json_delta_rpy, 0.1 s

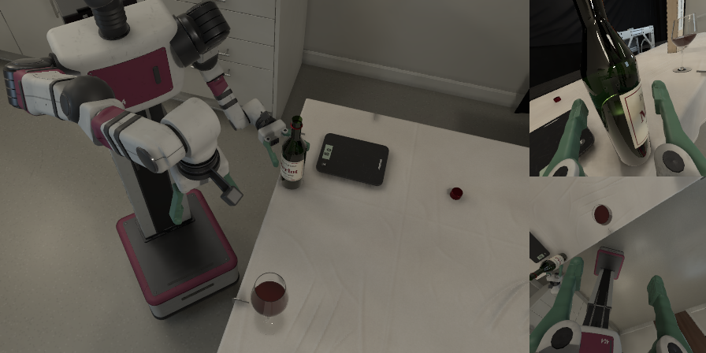R 527 2 562, 0 0 -100, 0 -100 0, 100. L 223 380 127, 100 9 1, 9 -100 0, 100. Camera 990 -131 1317, -50 28 -82, 47 88 1

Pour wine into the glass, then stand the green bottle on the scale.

{"left": {"position": {"x": 5.2, "y": 0.2, "z": -0.1}}}
